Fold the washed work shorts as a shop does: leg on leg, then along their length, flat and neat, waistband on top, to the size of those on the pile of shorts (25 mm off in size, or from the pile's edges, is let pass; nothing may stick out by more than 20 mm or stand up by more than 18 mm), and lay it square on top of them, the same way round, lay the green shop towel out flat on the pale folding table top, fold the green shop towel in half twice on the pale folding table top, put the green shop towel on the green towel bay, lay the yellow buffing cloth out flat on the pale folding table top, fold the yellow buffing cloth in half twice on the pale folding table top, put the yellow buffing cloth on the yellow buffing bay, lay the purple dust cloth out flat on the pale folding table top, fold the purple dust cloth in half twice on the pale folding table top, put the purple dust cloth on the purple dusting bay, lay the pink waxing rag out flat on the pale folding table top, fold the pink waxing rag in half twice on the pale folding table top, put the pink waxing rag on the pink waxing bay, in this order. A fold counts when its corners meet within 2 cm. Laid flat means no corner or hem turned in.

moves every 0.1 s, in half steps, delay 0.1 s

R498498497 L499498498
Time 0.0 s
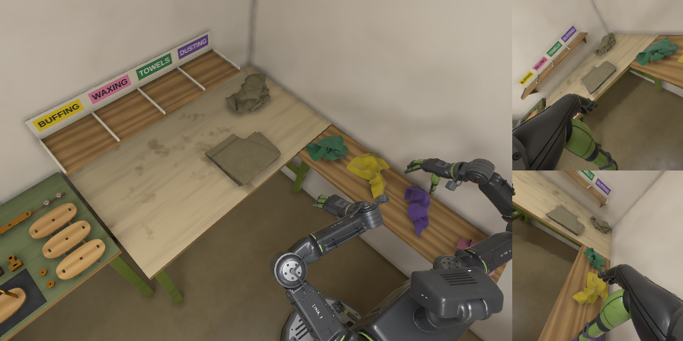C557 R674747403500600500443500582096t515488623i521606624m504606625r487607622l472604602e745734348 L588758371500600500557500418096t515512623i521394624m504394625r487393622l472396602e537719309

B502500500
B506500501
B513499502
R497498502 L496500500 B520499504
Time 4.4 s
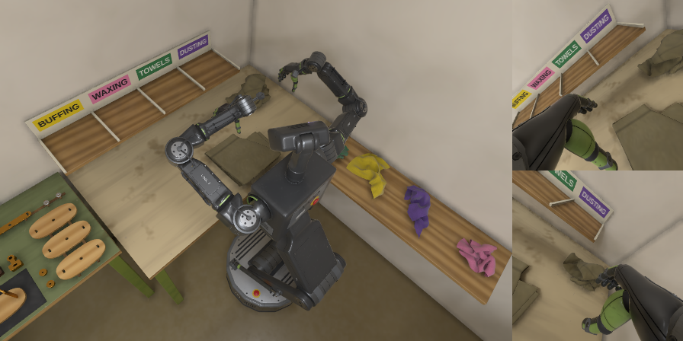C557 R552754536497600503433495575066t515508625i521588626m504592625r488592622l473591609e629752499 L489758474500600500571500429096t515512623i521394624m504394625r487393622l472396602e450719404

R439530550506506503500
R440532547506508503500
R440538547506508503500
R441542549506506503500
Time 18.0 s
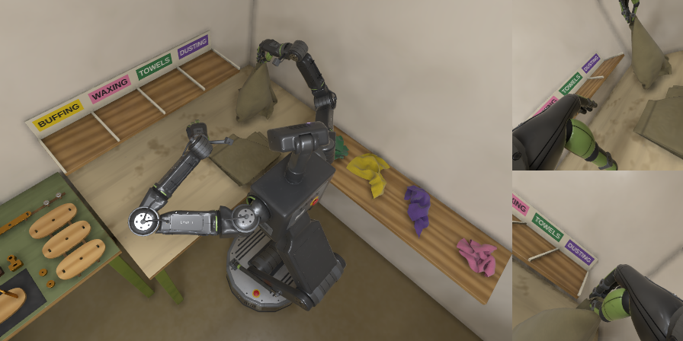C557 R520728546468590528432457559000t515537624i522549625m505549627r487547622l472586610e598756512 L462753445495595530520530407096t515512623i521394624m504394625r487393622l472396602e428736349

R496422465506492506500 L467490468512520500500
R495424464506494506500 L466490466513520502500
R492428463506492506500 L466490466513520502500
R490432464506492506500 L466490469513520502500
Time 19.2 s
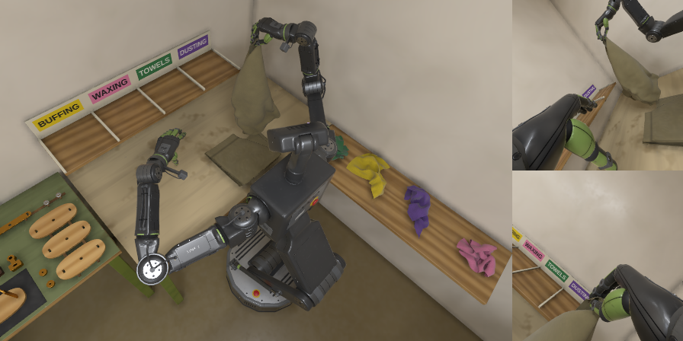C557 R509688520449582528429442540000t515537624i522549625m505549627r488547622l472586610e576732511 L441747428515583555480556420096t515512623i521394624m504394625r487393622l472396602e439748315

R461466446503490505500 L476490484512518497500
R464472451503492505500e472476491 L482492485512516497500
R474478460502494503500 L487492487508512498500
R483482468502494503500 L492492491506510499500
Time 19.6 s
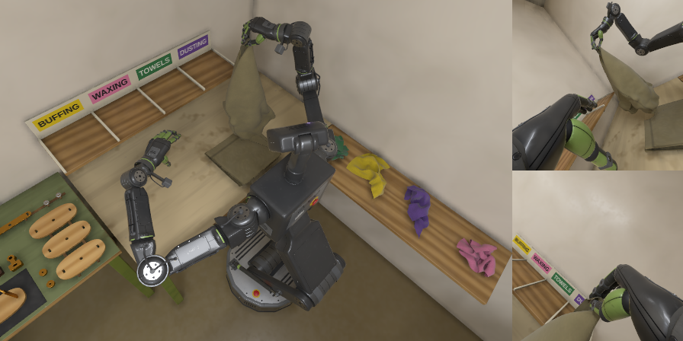C557 R500682509445579527428439534000t515538624i522549625m505549627r488547622l472586610e570727509 L436745425523577559472563428096t515512623i521394624m504394625r487393622l472396602e439749314

R493490483 L498496497
hold
hold
hold
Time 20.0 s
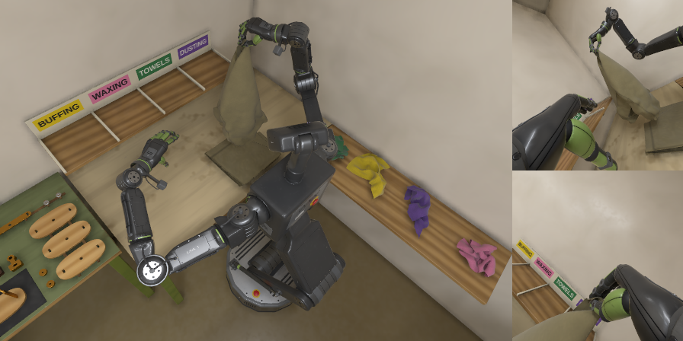C557 R499682507444579526428438533000t515538624i522549625m505549627r488547622l472586610e568726509 L436745425525576560471565429096t515512623i521394624m504394625r487393622l472396602e439750315

hold
hold
R506498499 L503496498
R507498500 L505496497
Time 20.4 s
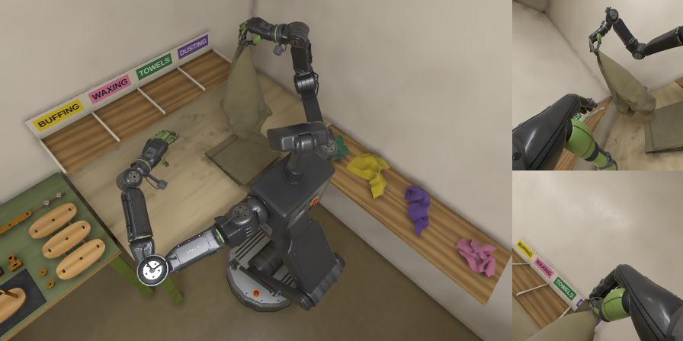C557 R499682507444579526428438533000t515538624i522549625m505549627r488547622l472586610e568727509 L436745425525576560471564429096t515512623i521394624m504394625r487393622l472396602e439750315

hold
R504498500 L504498500
hold
hold
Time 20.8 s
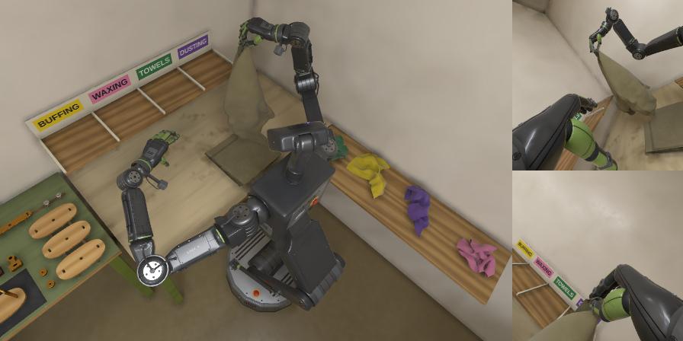C557 R499682508444579526428438533000t515538624i522549625m505549627r488547622l472586610e569727509 L436745425525576560471564429096t515512623i521394624m504394625r487393622l472396602e439749315

hold
hold
hold
hold
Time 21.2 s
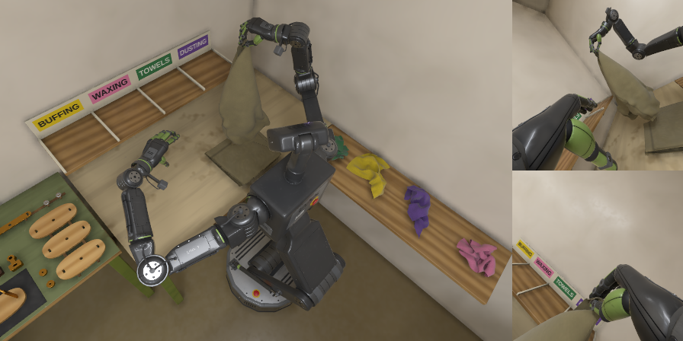C557 R499682508444579526428438533000t515538624i522549625m505549627r488547622l472586610e569727509 L436745425525576559471564429096t515512623i521394624m504394625r487393622l472396602e439750315

hold
hold
hold
hold
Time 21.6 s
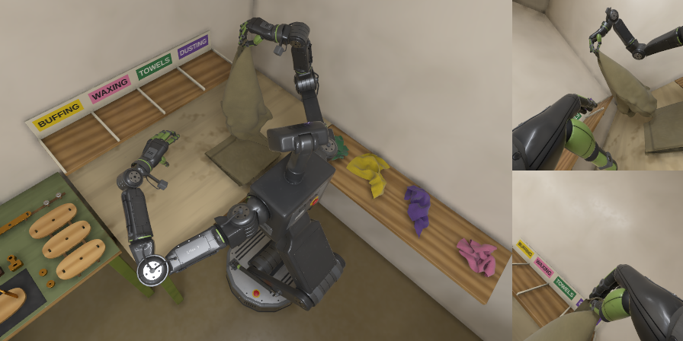C557 R499682508444579526428438533000t515538624i522549625m505549627r488547622l472586610e569727509 L436745425525576559471564429096t515512623i521394624m504394625r487393622l472396602e439750315

hold
hold
hold
hold
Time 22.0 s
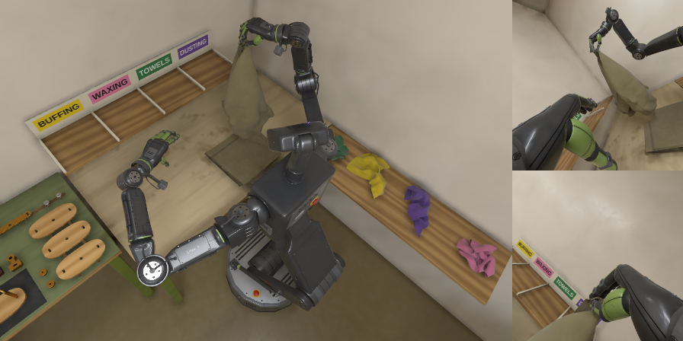C557 R499682508444579526428438533000t515538624i522549625m505549627r488547622l472586610e569727509 L436745425525576559471564429096t515512623i521394624m504394625r487393622l472396602e439750315

hold
hold
hold
hold
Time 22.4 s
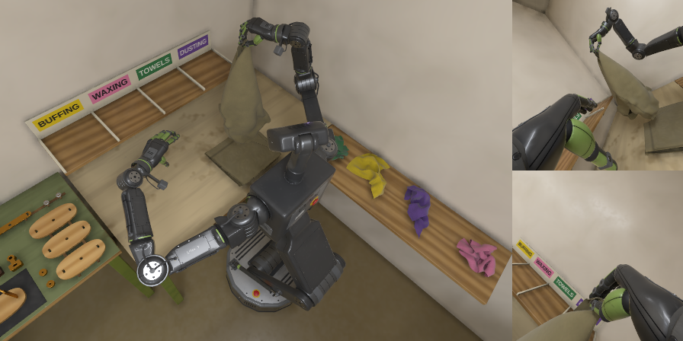C557 R499682508444579526428438533000t515538624i522549625m505549627r488547622l472586610e569727509 L436745425525576559471564429096t515512623i521394624m504394625r487393622l472396602e439750315

hold
hold
hold
hold
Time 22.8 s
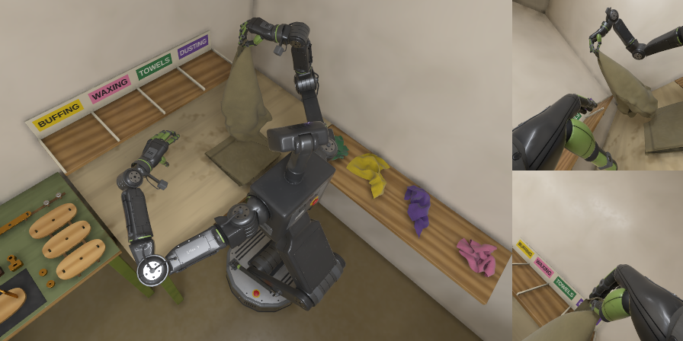C557 R499682508444579526428438533000t515538624i522549625m505549627r488547622l472586610e569727509 L436745425525576559471564429096t515512623i521394624m504394625r487393622l472396602e439750315

hold
hold
hold
hold
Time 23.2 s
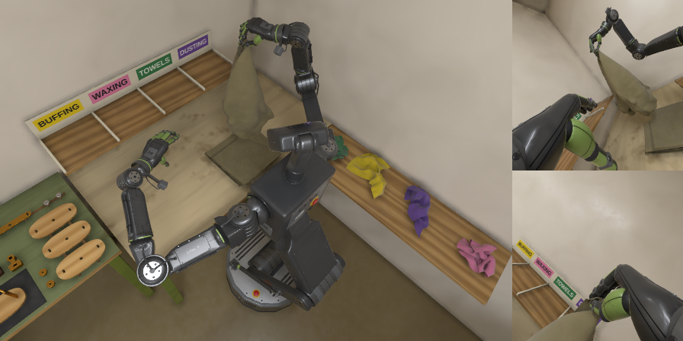C557 R499682508444579526428438533000t515538624i522549625m505549627r488547622l472586610e569727509 L436745425525576559471564429096t515512623i521394624m504394625r487393622l472396602e439750315

hold
hold
hold
hold
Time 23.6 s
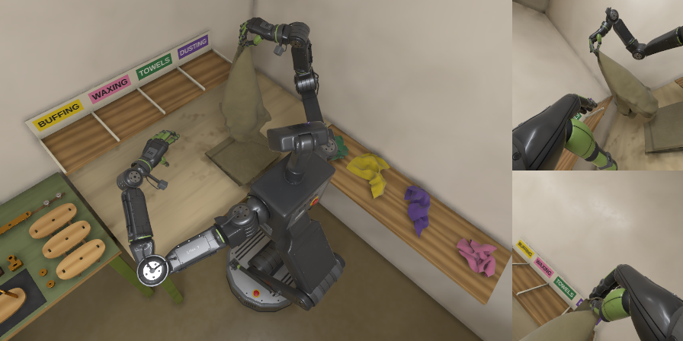C557 R499682508444579526428438533000t515538624i522549625m505549627r488547622l472586610e569727509 L436745425525576559471564429096t515512623i521394624m504394625r487393622l472396602e439750315

hold
hold
hold
hold
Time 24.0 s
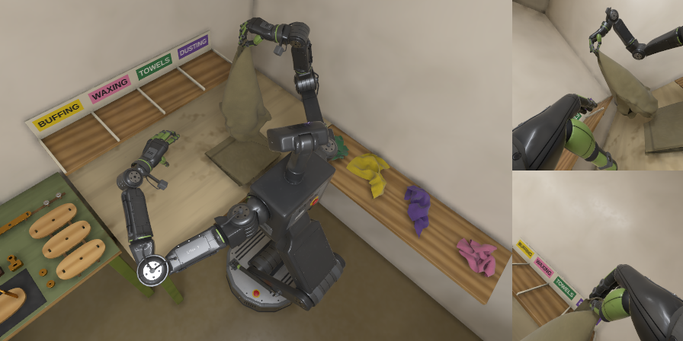C557 R499682508444579526428438533000t515538624i522549625m505549627r488547622l472586610e569727509 L436745425525576559471564429096t515512623i521394624m504394625r487393622l472396602e439750315

hold
hold
hold
hold
